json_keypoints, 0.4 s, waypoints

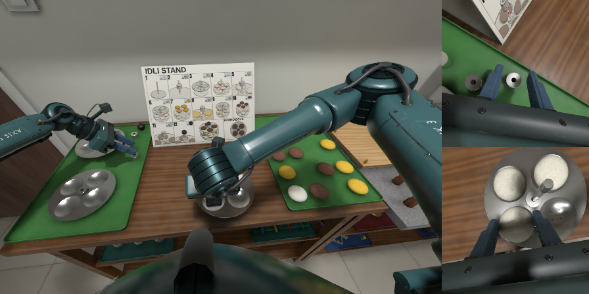R 361 -13 77, 40 -1 -92, 0 -100 1, 55. L 581 263 60, 21 -58 -79, -94 -34 0, 39. Base. Camera 111 -9 479, 72 -8 -69, -11 -99 0
{"right": {"points": [313.2, -12.7, 186.9, 361.2, 24.0, 76.7, 361.3, -50.6, 77.1]}, "left": {"points": [556.1, 332.7, 154.9, 553.8, 253.4, 60.3, 608.9, 273.5, 60.3]}, "base": [0.0, 0.0, 0.000]}

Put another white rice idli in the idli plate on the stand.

{"right": {"points": [312.1, -13.6, 167.7, 360.1, 22.5, 57.6, 360.3, -50.1, 57.9]}, "left": {"points": [556.1, 332.8, 155.0, 553.7, 253.4, 60.4, 608.9, 273.5, 60.4]}, "base": [-0.2, -0.2, 0.000]}
